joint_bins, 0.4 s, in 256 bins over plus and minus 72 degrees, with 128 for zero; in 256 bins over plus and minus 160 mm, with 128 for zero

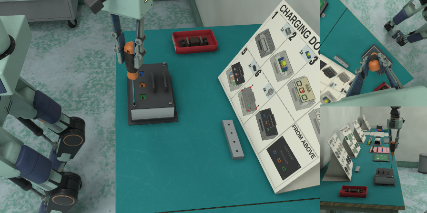R joints 10 10 -9 113 1 57 100, 414 -128 235, -1 -1 -100, -87 49 0, 31. Torso joints 356. Base. Camera 435 -707 687, 6 67 -74, 100 -8 0

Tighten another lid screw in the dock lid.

123 126 122 128 129 131 182 0 128 128 128 128
